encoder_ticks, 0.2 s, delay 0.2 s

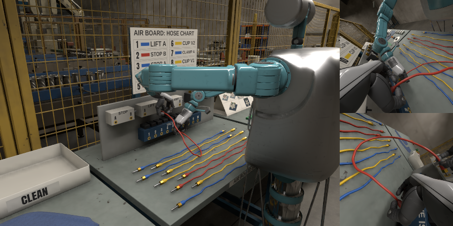R joints 77 5 -97 58 98 -38 -50, 540 66 48, 23 0 -97, 0 100 0, 9, tips 18 30 106, 18 64 107, 6 44 73. L joints 94 38 -99 71 126 -63 -68, 537 173 178, 2 0 -100, 1 100 0, 9, tips 18 -30 106, 18 -64 107, 6 -43 74. Torso joints 379. Base. Camera -265 934 541, 68 -67 -30, -70 -71 0
2924,2108,942,2705,3165,1621,1477,9,18,30,106,18,64,107,6,44,73,3118,2480,926,2859,3486,1329,1271,9,18,-30,106,18,-64,107,6,-43,74,379,0,0,2048

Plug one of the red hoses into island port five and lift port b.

2924,2108,943,2705,3165,1620,1476,1,18,35,106,18,57,108,6,44,74,3117,2478,926,2855,3487,1328,1270,1,18,-35,106,18,-56,108,6,-44,74,379,0,0,2048
